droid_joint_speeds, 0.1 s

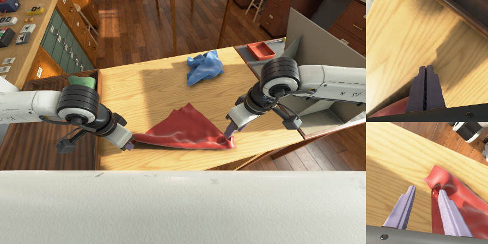R joints 82 52 -95 126 -103 81 -134, 363 -184 52, 5 2 -100, -50 87 0, 44. L joints 78 57 -99 135 -110 80 -132, 313 195 30, 4 -2 -100, 54 84 0, 2. Torso joints 355. Base. Head 0 60. Camera 137 0 507, 50 0 -87, 0 -100 0

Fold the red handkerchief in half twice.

[0.15, 0.00, 0.15, 0.00, 0.24, 0.16, -0.03, 0.66, 0.00, 0.00, 0.00, 0.00, 0.00, 0.00, 0.00, 1.00, 0.000, 0.000, 0.000, 0.00, 0.00, 0.00]
